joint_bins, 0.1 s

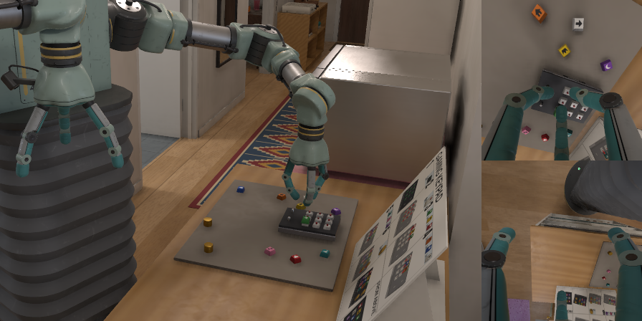R joints 109 39 -89 130 -106 111 146, 354 -144 319, 0 0 -100, 0 100 0, 142, tips 0 -82 147, 71 41 147, -71 41 147. L joints 62 69 -78 100 -131 93 79, 436 430 75, 0 0 -100, 25 97 0, 28, tips 0 22 146, 19 -11 147, -19 -11 146. Torso joints 502. Base. Camera 1136 -648 690, -59 71 -38, 76 65 4

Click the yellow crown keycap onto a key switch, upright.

128 128 128 128 128 128 128 255 128 128 128 128 128 128 128 128 128 122 134 129 128 131 120 132 52 128 128 128 128 128 128 128 128 128 128 128 128 128
